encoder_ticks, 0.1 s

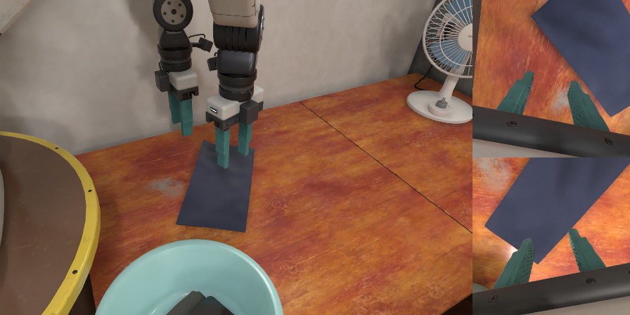R joints -5 47 24 103 -39 44 -55, 565 46 124, -1 0 -100, 95 32 -1, 50. L joints 4 31 -2 123 -19 26 15, 508 202 124, 1 0 -100, 6 -100 0, 50. Camera 311 -428 547, 38 68 -62, 89 -46 3
1994,2586,2323,3217,1603,2545,1421,50,2097,2404,2027,3443,1829,2342,2215,50

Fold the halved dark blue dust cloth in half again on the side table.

2031,2621,2374,3130,1582,2616,1227,50,2114,2376,2072,3474,1787,2354,2106,50
